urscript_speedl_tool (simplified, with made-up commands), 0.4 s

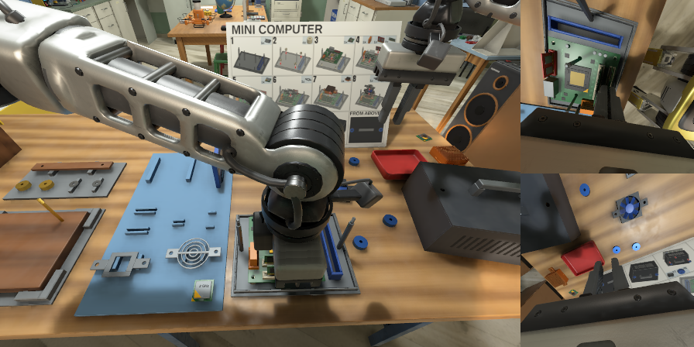R 255 223 386, 0 100 0, -98 0 17, 17. L 39 321 135, 2 100 -1, 3 -1 -100, 2. Base. Head -6 45. Camera 371, 0 70 71, 100 0 0

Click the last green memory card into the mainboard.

right: speedl(in_tool([0.000, 0.000, 0.000, 0.00, 0.00, 0.00]), a=5)
right: rq_move(216)
left: speedl(in_tool([0.001, 0.001, 0.010, 0.00, 0.00, 0.00]), a=5)
left: rq_move(255)
set_base([0.000, 0.000, 0.000])
set_head([0.00, 0.00])
